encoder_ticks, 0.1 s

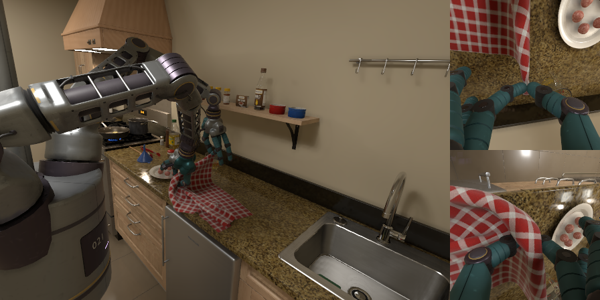R joints -40 82 25 82 -27 25 -60, 310 600 75, -24 42 -88, -62 63 47, 0, tips 0 -16 233, 37 124 232, 0 12 237, -37 138 227. L joints 86 39 59 98 -75 60 -43, 485 776 209, 0 24 -97, -70 70 17, 0, tips 0 18 231, 37 -125 232, 0 -8 234, -37 -124 232. Torso joints 284. Camera 541 -620 669, 2 95 -31, 100 0 7
1595,2982,2333,2983,1736,2332,1364,0,0,-16,233,37,124,232,0,12,237,-37,138,227,3028,2487,2722,3169,1198,2731,1558,0,0,18,231,37,-125,232,0,-8,234,-37,-124,232,284

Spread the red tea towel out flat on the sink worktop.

1596,2983,2333,2983,1736,2331,1363,0,0,-3,228,37,124,233,0,-10,227,-37,142,224,3022,2487,2717,3169,1191,2734,1564,0,0,10,227,37,-125,231,0,7,227,-37,-125,231,284
